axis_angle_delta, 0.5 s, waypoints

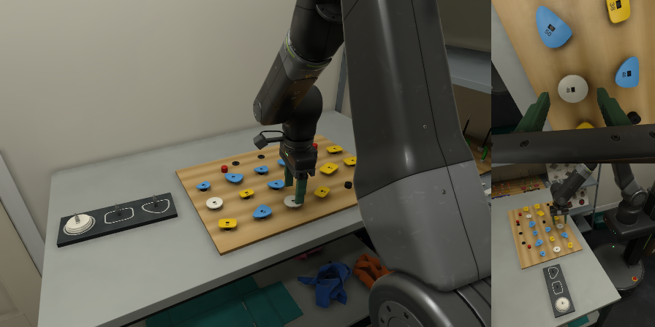R 508 -86 59, 0 0 -100, 99 -15 0, 63. Base. Camera -32 250 519, 80 -31 -52, -37 -93 -2

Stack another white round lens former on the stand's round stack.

position: 0.0 0.1 -2.5; rotation: 0.18 0.42 -0.89 0.6
